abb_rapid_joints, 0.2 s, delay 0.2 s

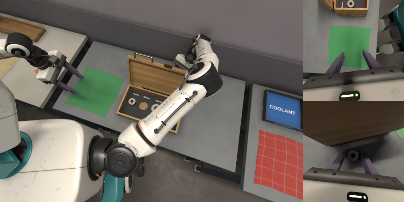R joints -66 127 21 57 -28 94 27, 384 -460 29, -41 45 -80, 73 68 0, 64. L joints 105 28 -96 107 -70 74 -26, 391 16 120, -5 -25 -97, -98 22 0, 74. Torso joints 329. Base. Camera 40 -325 725, 36 -1 -93, -8 -100 -1
T_ROB_R: MoveAbsJ [-65.6,127.2,21.2,57.0,-28.1,94.3,26.7], vmax, fine, tool0;
T_ROB_R: g_MoveTo 63.6;
T_ROB_L: MoveAbsJ [105.4,28.1,-95.6,106.9,-70.1,74.2,-26.0], vmax, fine, tool0;
T_ROB_L: g_MoveTo 74.2;
Set_torso [328.8];
Set_base [0.0,0.0,0.0];

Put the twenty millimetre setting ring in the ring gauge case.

T_ROB_R: MoveAbsJ [-65.9,127.0,21.2,57.0,-28.1,93.9,26.5], vmax, fine, tool0;
T_ROB_R: g_MoveTo 73.6;
